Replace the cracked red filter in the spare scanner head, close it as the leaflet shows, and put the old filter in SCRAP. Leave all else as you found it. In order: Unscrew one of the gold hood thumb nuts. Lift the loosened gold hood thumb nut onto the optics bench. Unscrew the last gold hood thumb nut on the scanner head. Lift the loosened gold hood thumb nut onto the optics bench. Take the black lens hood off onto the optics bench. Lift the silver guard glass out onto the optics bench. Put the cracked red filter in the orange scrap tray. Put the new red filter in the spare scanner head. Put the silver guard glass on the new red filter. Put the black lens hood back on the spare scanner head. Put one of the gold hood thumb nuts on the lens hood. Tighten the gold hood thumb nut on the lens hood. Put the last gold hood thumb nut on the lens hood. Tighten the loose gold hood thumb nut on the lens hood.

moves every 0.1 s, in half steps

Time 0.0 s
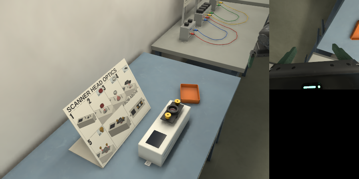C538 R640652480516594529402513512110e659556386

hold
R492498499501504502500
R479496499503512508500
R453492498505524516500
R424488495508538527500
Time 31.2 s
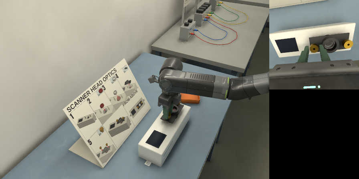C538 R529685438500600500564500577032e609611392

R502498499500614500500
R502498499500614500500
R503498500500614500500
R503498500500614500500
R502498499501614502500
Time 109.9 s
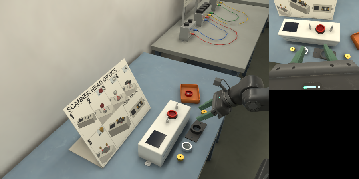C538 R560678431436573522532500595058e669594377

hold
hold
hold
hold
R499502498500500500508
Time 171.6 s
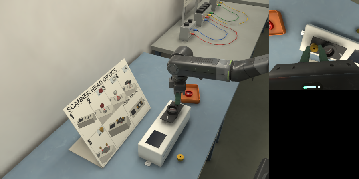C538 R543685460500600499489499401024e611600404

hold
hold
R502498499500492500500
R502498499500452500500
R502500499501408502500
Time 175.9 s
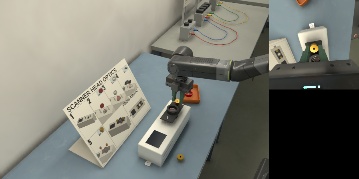C538 R543685460500600500575500434025e611600404

R498498497500554503500
hold
R497498500500506500500
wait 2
R502500499500500500500
hold
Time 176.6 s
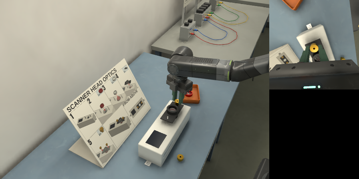C538 R543685460501600500565500424025e611600404

hold
hold
R502500499500500500511
hold
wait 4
R502496499
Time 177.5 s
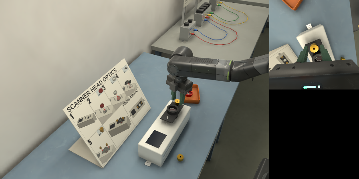C538 R543685460501600500565500424036e611600404

R500482500500502503500
R499466498500502503510
R499462478500482500500
R498468451500454500500
R499480423500426500500
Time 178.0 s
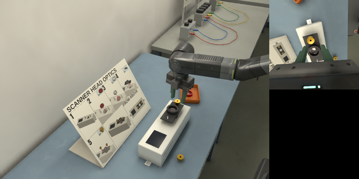C538 R542678453500600500581500441046e614598401

R499492403500406500500
R496498392500398500500
R496500390500396500500
R498498391500396500500
R497498394497394500500
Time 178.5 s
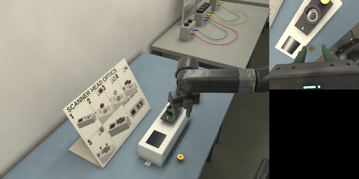C538 R541677423500600501594500535046e623595390

R498506401497394500500
R498518411500394500500
R498544428500396500500
R498570448497400500500
R498588471497410500500
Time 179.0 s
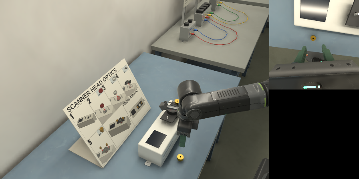C538 R540690403500600500522500598046e624594385

R500592490500422500500
R502574499500442500500
R503548500498462501500
R503524500498480501500
R503508500
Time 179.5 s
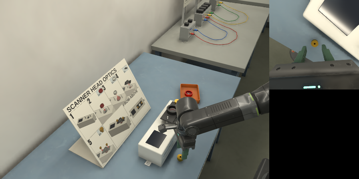C538 R540705402500600499482501598046e616596385

hold
hold
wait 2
R498510501
R498520501
R500528503
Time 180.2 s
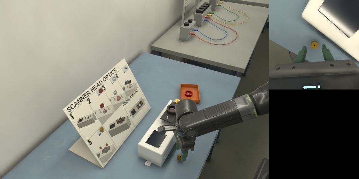C538 R540708403500600500482500598046e615597385

R501532502
R503526500
R502518499
hold
R501502502
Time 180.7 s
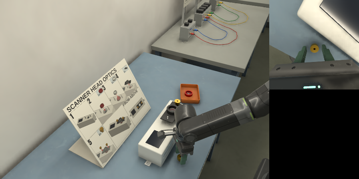C538 R540713403500600500482500598046e611598385

R501500502501500502460
R501500502500500500460
R502498499500500500460
hold
R503498500500500500470
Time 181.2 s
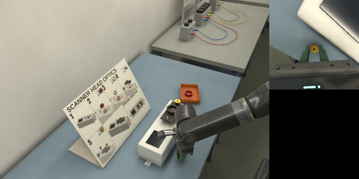C538 R540713403500600500482500598026e611598385

hold
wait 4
R500482500
R500462500500494500500
R503434500500468500500
R503412500500440500500
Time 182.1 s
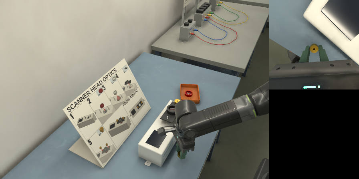C538 R539705403500600500472500596026e616597385

R503398500500424500500
R501396504500414500500
R496406518500406500500
R489424536500398500500
R484450555500394500500
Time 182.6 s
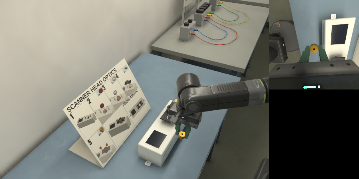C538 R538679407500600500409500542026e625594386

R481474567500392500500
R479490579500392500500
R476498584501392502500
R477500583501396502500
R480500576501406502500
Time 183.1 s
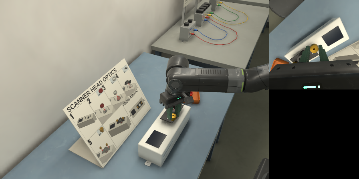C538 R532676428500600499417500444026e615597392

R485504557501426502500
R491510537500448500500
R497518520500472500500
R500524507
R500516500
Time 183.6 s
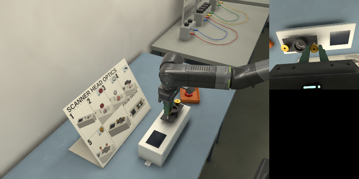C538 R529680437500600499447500415026e609600396

R502506499
hold
hold
hold
hold
R502504499
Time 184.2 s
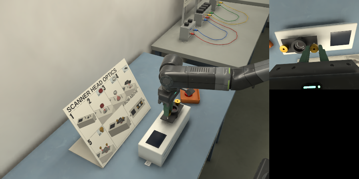C538 R529681437500600499447500415026e609600396

R503512498
R504516499
R503514500501508502500
R500508500501550502500
R500500500500592500500
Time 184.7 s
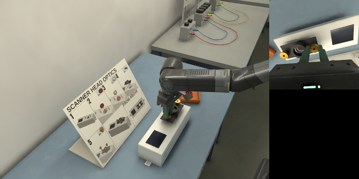C538 R529685437500600500420500440026e608600396

R500498500500610500500
R500498500500616500500
R500498500500616500500
R500498500500614500500
R500498500500616500500
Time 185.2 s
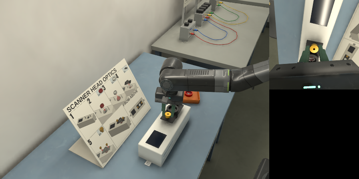C538 R529685437500600500406500534026e608600396

R501498502500616500500
R501498502500614500500
R503498500500614500500
R502498499500616500500
R502498499500616500500
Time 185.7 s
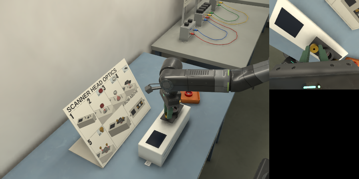C538 R529685437500600500489500599026e608600396

R502498499500614500500
R502498499500614500500
R502498499500616500500
R502498499500616500500
R502498499500614500500
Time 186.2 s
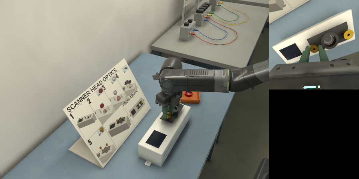C538 R529685438500600500584500555026e608600397

R502498499500614500500
R502498499500616500500
R502498499500616500500
R502498499500616500500
R500498497500614500500
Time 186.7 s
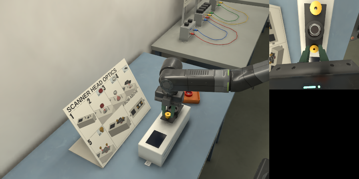C538 R529685438500600500586500449026e608600397

R500498497500614500500
R500498497500616500500
R499498498500616500500
R499498498501606502500
R499498498500566503500
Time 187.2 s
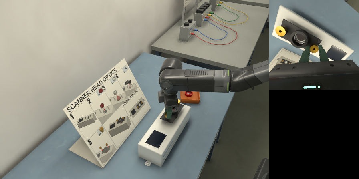C538 R529685437500600500502500400026e608600397

hold
hold
R500498500500500500500
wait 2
R499498498501500502510
R499498498501500502506
hold
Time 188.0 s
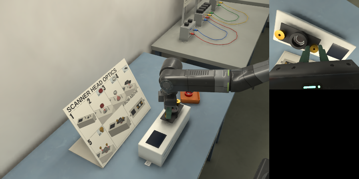C538 R529685437500600500496500400034e608600396

hold
R503498500500490500500
R503498500500450500500
R503498500500406500500
R502498499500388500500
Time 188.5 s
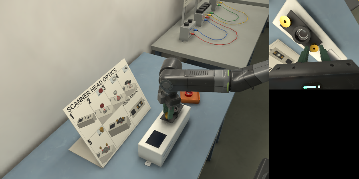C538 R529685437500600500544500410032e608600396

R502498499500386500500
R503498500498386501500
R503500500500384500500
R503500500500384500500
R502498499500386500500
